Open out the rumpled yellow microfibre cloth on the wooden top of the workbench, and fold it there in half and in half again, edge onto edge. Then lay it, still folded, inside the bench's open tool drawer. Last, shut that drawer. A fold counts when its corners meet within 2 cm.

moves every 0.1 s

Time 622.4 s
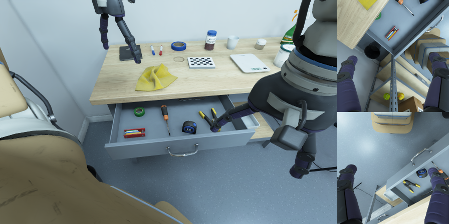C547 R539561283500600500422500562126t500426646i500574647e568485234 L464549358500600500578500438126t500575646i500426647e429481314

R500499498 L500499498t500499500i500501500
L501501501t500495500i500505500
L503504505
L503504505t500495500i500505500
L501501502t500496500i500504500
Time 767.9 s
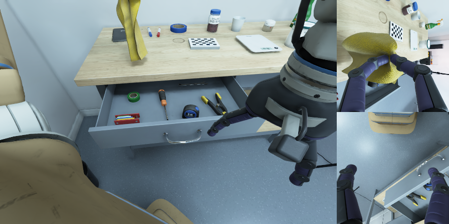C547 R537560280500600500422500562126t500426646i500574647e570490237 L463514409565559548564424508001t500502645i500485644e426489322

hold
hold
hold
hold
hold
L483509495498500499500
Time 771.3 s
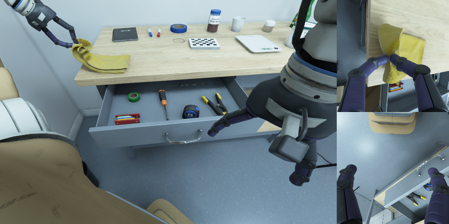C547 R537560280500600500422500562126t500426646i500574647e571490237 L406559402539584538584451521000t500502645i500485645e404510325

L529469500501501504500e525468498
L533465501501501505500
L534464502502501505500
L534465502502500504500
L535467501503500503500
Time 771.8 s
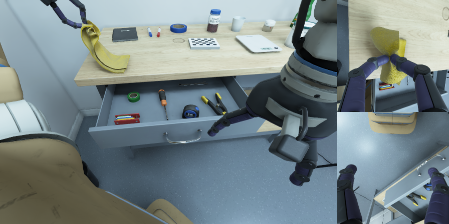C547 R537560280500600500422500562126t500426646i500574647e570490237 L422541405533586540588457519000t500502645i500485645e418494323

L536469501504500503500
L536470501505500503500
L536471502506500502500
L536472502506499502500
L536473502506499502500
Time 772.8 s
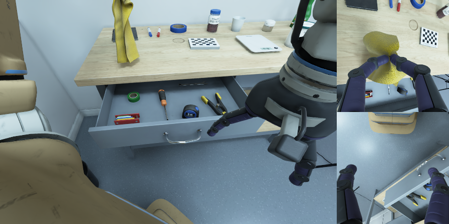C547 R537560280500600500422500562126t500426646i500574647e570490237 L461516409525580555592462514000t500502645i500485645e446482318

L534495502
L533496502502501501500
L533497503
L533497502501501501500
L532497502502500501500
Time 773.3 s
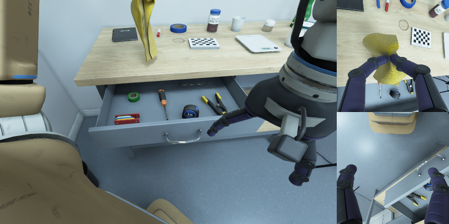C547 R537560280500600500422500562126t500426646i500574647e570490237 L478515412523579557592464512000t500502645i500485645e455485320

L533497502502500501500
L533496502502501501500
L526497502502501501500
L519498500
L511498499
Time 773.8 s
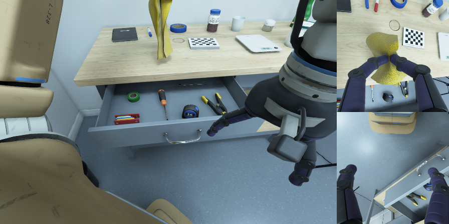C547 R536560280500600500422500562126t500426646i500574647e569490237 L495514414522578558593466511000t500502645i500485645e460489324

hold
hold
L499498497
hold
hold
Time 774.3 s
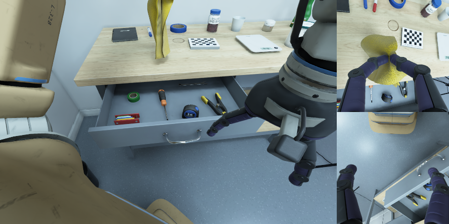C547 R536560280500600500422500562126t500426646i500574647e569490237 L496514414522578559593465511000t500502645i500485645e460490324

hold
hold
L500499497500500501500
hold
hold
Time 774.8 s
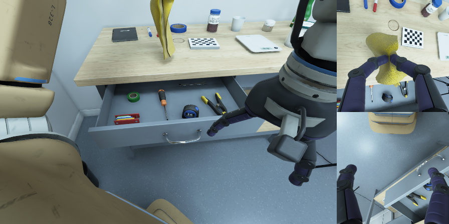C547 R536560280500600500422500562126t500426646i500574647e569490237 L496514414522578559593466511000t500502645i500485645e461490324

hold
hold
hold
hold
hold
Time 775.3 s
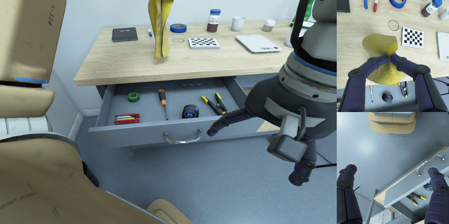C547 R536560280500600500422500562126t500426646i500574647e569490237 L496514414522578559593466511000t500502645i500485645e461490324

hold
hold
hold
hold
hold
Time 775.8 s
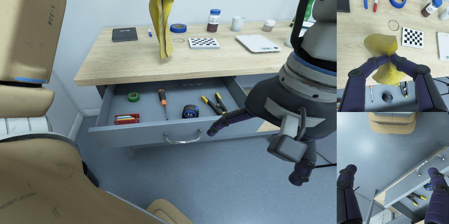C547 R536560280500600500422500562126t500426646i500574647e569490237 L496514414522578559593466511000t500502645i500485645e461490324

hold
hold
hold
hold
hold
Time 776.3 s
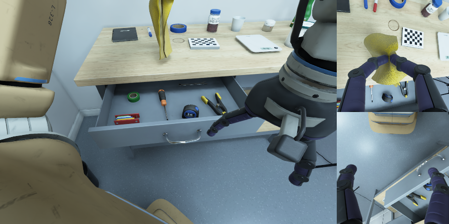C547 R536560280500600500422500562126t500426646i500574647e569490237 L496514414522578559593466511000t500502645i500485645e461490324

hold
hold
hold
hold
hold
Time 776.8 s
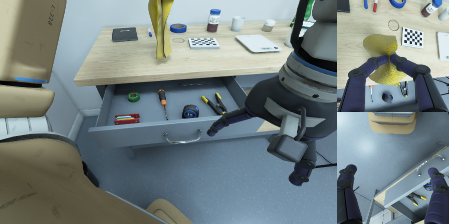C547 R536560280500600500422500562126t500426646i500574647e569490237 L496514414522578559593466511000t500502645i500485645e461490324

hold
hold
hold
hold
hold
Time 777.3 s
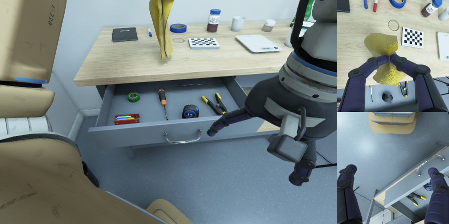C547 R536560280500600500422500562126t500426646i500574647e569490237 L496514414522578559593466511000t500502645i500485645e461490324

hold
hold
hold
hold
hold
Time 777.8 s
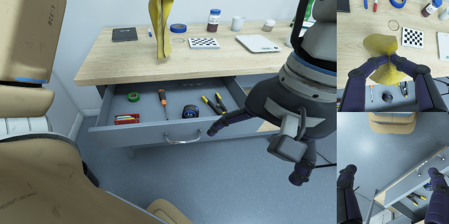C547 R536560280500600500422500562126t500426646i500574647e569490237 L496514414522578559593466511000t500502645i500485645e461490324

hold
hold
hold
hold
hold
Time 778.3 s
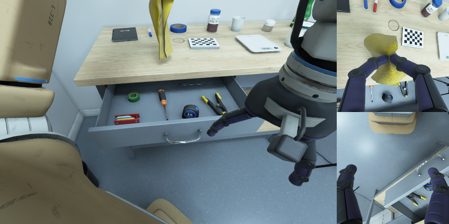C547 R536560280500600500422500562126t500426646i500574647e569490237 L496514414522578559593466511000t500502645i500485645e461490324

hold
hold
hold
hold
hold
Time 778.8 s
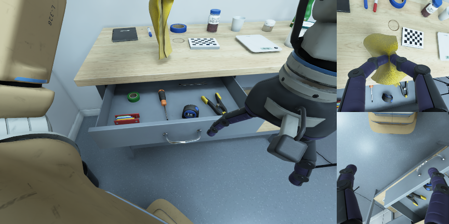C547 R536560280500600500422500562126t500426646i500574647e569490237 L496514414522578559593466511000t500502645i500485645e461490324

hold
hold
L482509496499499504500
L465520493497498507500
L458524491496498508500
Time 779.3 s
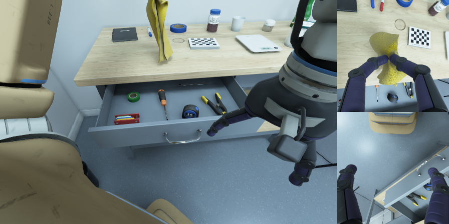C547 R536560280500600500422500562126t500426646i500574647e569490237 L488519413517580557595471513000t500502645i500485645e461488322

L459524491496498508500
L461524493496498508500
L463524493495498507500
L463524493495498506500e503503502
L465523493496499506500e502503503
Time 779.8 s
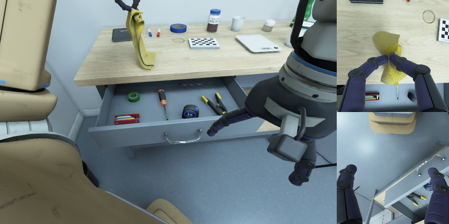C547 R536560280500600500422500562126t500426646i500574647e569490237 L466533410505586551597484518000t500502645i500485645e465487319

L466522494496499505500
L467523494496499504500
L470523495495500503500
L472522495495500502500
L473522495495500500500
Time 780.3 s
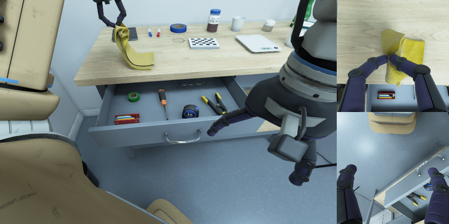C547 R537560280500600500422500562126t500426646i500574647e569490237 L449546409499590544598491519000t500502645i500485645e463490323

L476521495495500500500
L477521496495500500500
L477520496495500499500
L481517496496500499500
L486512496497500500500
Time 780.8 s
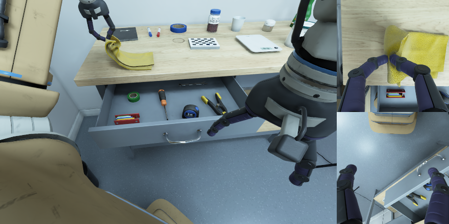C547 R537560280500600500422500562126t500426646i500574647e570490237 L437558407501593536598491520000t500502645i500485645e455494329

L493505497
L498500498
L500499498
hold
L500498498
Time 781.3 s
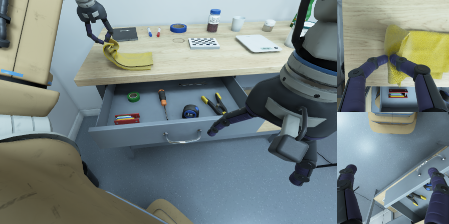C547 R537560280500600500422500562126t500426646i500574647e570490237 L435560407501594534598492520000t500502645i500485645e454495330

hold
hold
L495503497501501495500
L488510497501501491500
L482515496501501488500
L479518496501501485500
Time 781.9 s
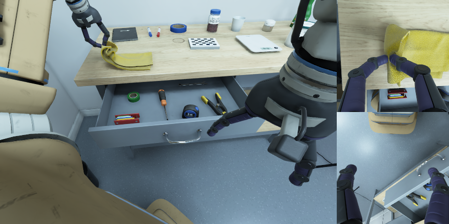C547 R537560280500600500422500562126t500426646i500574647e570490237 L430565406512593535596481519000t500502645i500485645e446496332

L480518496501502485500
L481518496501502486500
L482517496501501487500e454518500
L484516496502501488500e456518498
L487512496502501490500e464519498
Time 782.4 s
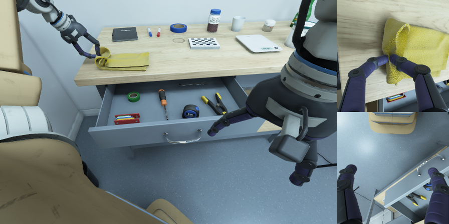C547 R537560280500600500422500562126t500426646i500574647e570490237 L421575405536586536589456516000t500502645i500485645e423504333

L490509497501501493500
L495504497501500496500
hold
hold
hold
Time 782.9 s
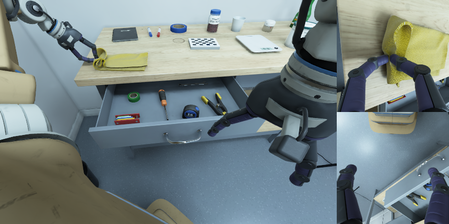C547 R537561280500600500422500562126t500426646i500574647e570490237 L418578405542583537585450515000t500502645i500485645e416509332

L500499498
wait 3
Lt500477485i500533482
Lt500487491i500525489
Lt500506499i500507498
Lt500519501i500493502
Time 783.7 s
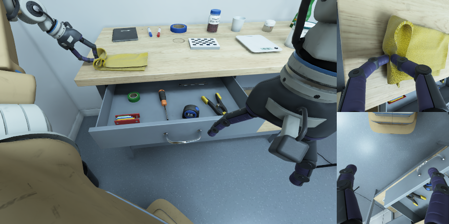C547 R537560280500600500422500562126t500426646i500574647e570490237 L418578405542583537585450515002t500505645i500487645e416509332

Lt500520501i500490502
Lt500517501i500488503
Lt500506500i500494501
Li500499500
L500496498t500498500
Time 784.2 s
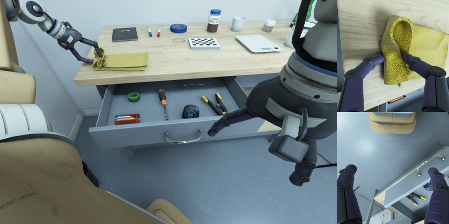C547 R537561280500600500422500562126t500426646i500574647e570490237 L418578405542583537585450515032t500525646i500476647e416509332

L496488497
L493480496500501501500
L498475493501501503500
L508475489502500506500
L521478484504499511500e555459495
